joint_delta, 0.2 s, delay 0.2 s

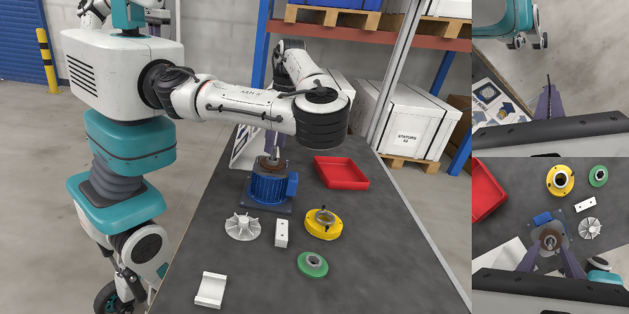R joints 116 81 -99 130 -75 100 -43, 315 -330 180, 0 1 -100, -100 -5 0, 49. L joints 130 63 -86 119 -52 114 73, 299 269 330, 0 0 -100, -14 99 0, 4. Torso joints 387. Base. Camera -300 -739 526, 65 59 -48, 70 -71 8

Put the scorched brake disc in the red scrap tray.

R475503504504484488338500 L500500500500500500500497 B500500500
